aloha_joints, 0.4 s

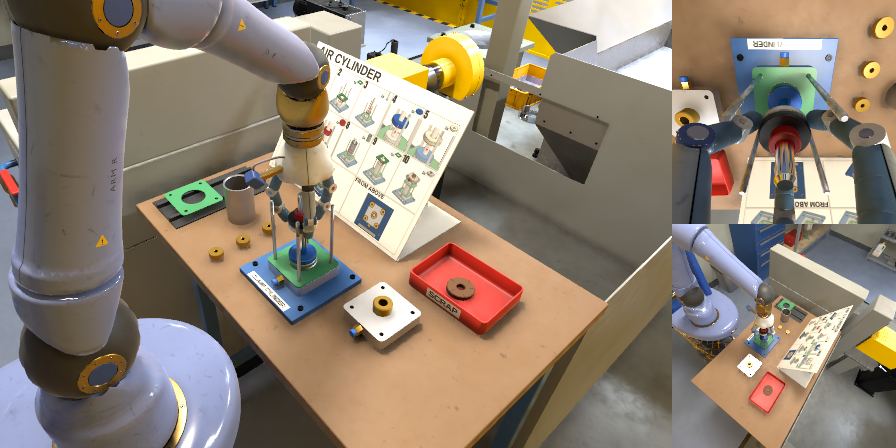R joints 4 11 15 115 -3 55 -42, 438 60 132, 1 0 -100, 59 81 0, 44, tips 0 -32 147, 29 16 147, -21 13 148. Torso joints 503. Base. Camera 1 -407 646, 57 52 -64, 69 -72 3
[0.073, 0.183, 0.254, 2.001, -0.056, 0.958, -0.735, 0.31, 0.000, -0.032, 0.147, 0.029, 0.016, 0.147, -0.021, 0.013, 0.148, 0.503, 0.000, 0.000, 0.000]

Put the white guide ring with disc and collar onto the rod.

[0.072, 0.198, 0.252, 2.015, -0.062, 0.929, -0.731, 0.20, 0.000, -0.028, 0.146, 0.023, 0.013, 0.146, -0.017, 0.011, 0.146, 0.503, 0.000, 0.000, 0.000]
